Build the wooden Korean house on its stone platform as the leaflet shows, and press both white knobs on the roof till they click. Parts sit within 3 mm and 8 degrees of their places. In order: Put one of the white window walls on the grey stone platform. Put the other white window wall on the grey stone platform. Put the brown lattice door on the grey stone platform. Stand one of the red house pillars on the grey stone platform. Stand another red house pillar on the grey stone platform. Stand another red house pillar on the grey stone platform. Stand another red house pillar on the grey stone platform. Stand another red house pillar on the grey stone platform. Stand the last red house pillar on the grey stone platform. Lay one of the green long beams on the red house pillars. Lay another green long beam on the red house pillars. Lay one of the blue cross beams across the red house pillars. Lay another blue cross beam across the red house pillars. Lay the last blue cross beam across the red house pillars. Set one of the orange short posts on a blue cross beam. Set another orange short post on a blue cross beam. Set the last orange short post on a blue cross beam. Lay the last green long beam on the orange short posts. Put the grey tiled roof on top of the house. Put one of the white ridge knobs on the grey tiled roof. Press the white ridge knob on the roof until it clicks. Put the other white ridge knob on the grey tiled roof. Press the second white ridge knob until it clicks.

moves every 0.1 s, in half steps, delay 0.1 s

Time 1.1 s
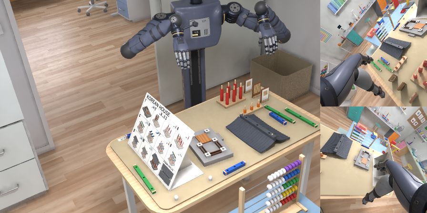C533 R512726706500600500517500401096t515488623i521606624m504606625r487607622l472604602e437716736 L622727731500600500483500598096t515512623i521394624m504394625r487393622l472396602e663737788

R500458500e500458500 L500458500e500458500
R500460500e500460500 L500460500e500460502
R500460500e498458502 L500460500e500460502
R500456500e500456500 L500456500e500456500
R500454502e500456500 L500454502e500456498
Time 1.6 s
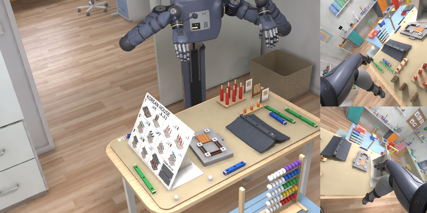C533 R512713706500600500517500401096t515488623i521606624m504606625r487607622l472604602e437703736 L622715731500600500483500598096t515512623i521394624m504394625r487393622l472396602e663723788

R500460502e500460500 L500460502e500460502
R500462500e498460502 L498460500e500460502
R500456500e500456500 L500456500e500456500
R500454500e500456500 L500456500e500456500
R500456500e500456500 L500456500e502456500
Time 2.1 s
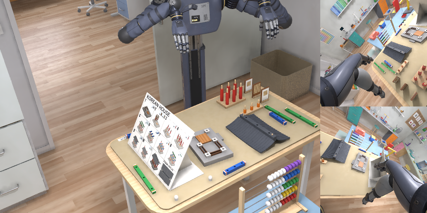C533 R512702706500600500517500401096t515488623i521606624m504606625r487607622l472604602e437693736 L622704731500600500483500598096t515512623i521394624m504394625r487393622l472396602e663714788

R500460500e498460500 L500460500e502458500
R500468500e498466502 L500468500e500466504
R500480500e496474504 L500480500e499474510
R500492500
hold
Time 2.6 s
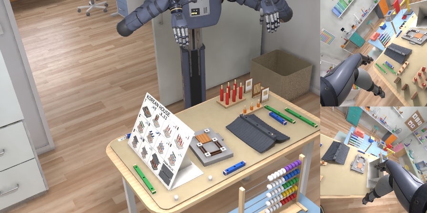C533 R512694706500600500517500401096t515488623i521606624m504606625r487607622l472604602e437683736 L622696731500600500483500598096t515512623i521394624m504394625r487393622l472396602e663704789

L500498500
hold
hold
hold
B500500494
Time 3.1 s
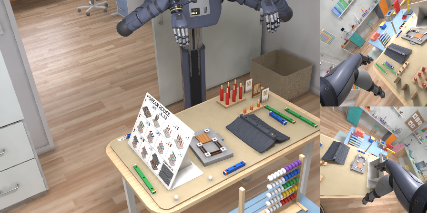C533 R512694706500600500517500401096t515488623i521606624m504606625r487607622l472604602e436683736 L622696731500600500483500598096t515512623i521394624m504394625r487393622l472396602e663704790

B500500485
B500500473
R494500500 B500500463
B500500453
L496498500 B500500444
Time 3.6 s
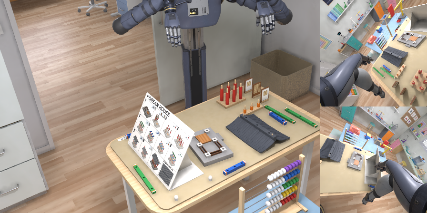C533 R501694708500600500508500400096t515488623i521606624m504606625r487607622l472604602e430683744 L613696723500600500491500600096t515512623i521394624m504394625r487393622l472396602e660704781

B500500437
L498500500 B500500431
R498498502 B500500426
L498500500 B500500422
B500500420
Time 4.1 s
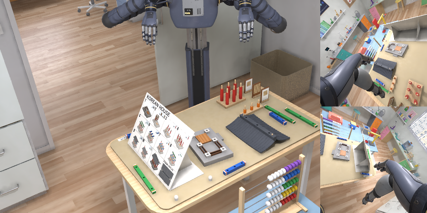C533 R468694723500600500480500402096t515488623i521606624m504606625r487607622l472604602e409683780 L580696706500600500520500598096t515512623i521394624m504394625r487393622l472396602e639704746

L498498501 B500500420
B500500422
B500500425
B500500429
B500500435
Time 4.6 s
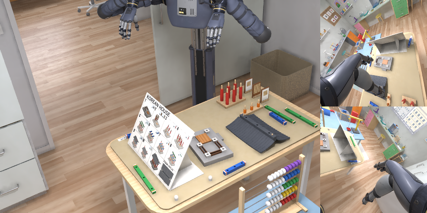C533 R443694745500600500455500411096t515488623i521606624m504606625r487607622l472604602e400683811 L545696699500600500545500590096t515512623i521394624m504394625r487393622l472396602e617704724

B500500442
R502500499 L503500500 B500500451
B500500460
B500500470
L504500499 B500500481
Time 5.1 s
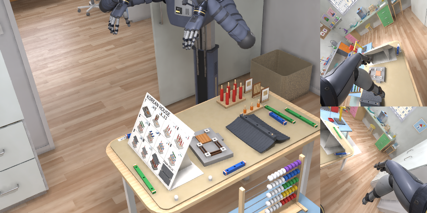C533 R428694764500600500439500421096t515488623i521606624m504606625r487607622l472604602e399683839 L520696700500600500561500579096t515512623i521394624m504394625r487393622l472396602e593704710

R503500497 B500500492
B505500499
B515500501
B526500500
B537500500
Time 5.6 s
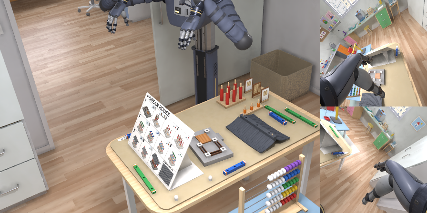C533 R425694764500600500437499422096t515488623i521606624m504606625r487607622l472604602e398683841 L516695698500600500563501578096t515512623i521394624m504394625r487393622l472396602e588704706

B547500500
B554500500
B560500499
L501500499 B564500499
B567500499
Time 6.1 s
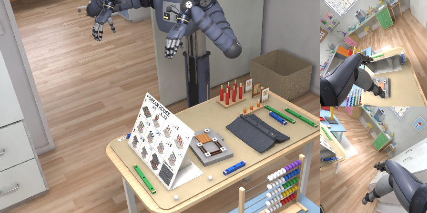C533 R407694741500600500437500422096t515488623i521606624m504606625r487607622l472604602e382683821 L498696675500600500563500578096t515512623i521394624m504394625r487393622l472396602e571704685

B567500500
B565500500
B560500499
B554500499
B546500500
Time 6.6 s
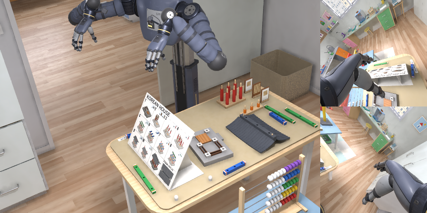C533 R383695712500600500437500422096t515488623i521606624m504606625r487607622l472604602e356683790 L474696645500600500563500578096t515512623i521394624m504394625r487393622l472396602e546704654

B537500500
B527500500
B516500500
B506500501
B500500508
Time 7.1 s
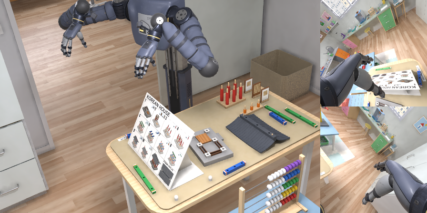C533 R375695702500600500437501422096t515488623i521606624m504606625r487607622l472604602e349683780 L465696635500600500563499578096t515512623i521394624m504394625r487393622l472396602e538704644

B499500519
B499500531
R502500493 L502502496 B500500541
B500500550
L503500497 B500500558
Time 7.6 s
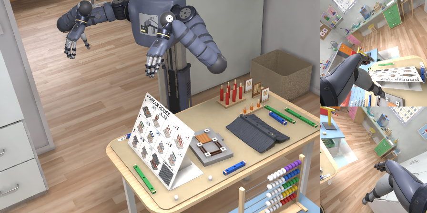C533 R382694692500600500445500416096t515488623i521606624m504606625r487607622l472604602e348683769 L480696635500600500555500584096t515512623i521394624m504394625r487393622l472396602e548704649

B500500566
L505498504 B500500572
R503500501 B500500576
B500500578
B500500579
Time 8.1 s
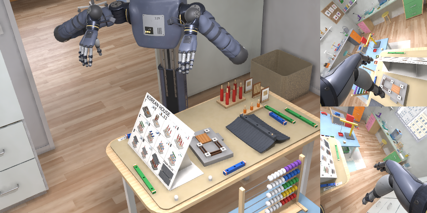C533 R406694668500600500469500405096t515488623i521606624m504606625r487607622l472604602e352683734 L515696638500600500531500595096t515512623i521394624m504394625r487393622l472396602e576704669

B500500579
R501498502 B500500577
B500500573
B500500567
R498500500 B500500560
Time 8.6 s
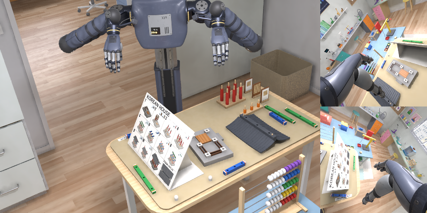C533 R437694650500600500497500400096t515488623i521606624m504606625r487607622l472604602e367683697 L550696652500600500503500600096t515512623i521394624m504394625r487393622l472396602e600704699

B500500552
B500500544
L496500500 B500500534
R496500502 B500500523
B500500511
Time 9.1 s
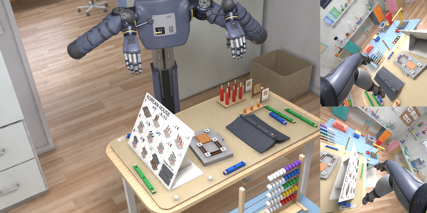C533 R458694643500600500514500401096t515488623i521606624m504606625r487607622l472604602e382683677 L568696665500600500486500599096t515512623i521394624m504394625r487393622l472396602e611704721

L496498498
R496500500
hold
hold
hold
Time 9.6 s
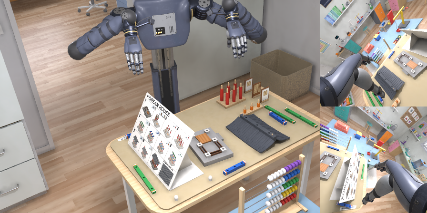C533 R458694643500600500515500401096t515488623i521606624m504606625r487607622l472604602e383683675 L569696665500600500485500599096t515512623i521394624m504394625r487393622l472396602e611704723

R485508487500494500500
R466518470500486500500
R451528455500478500500
R443534447500472500500
R441540444500470500500
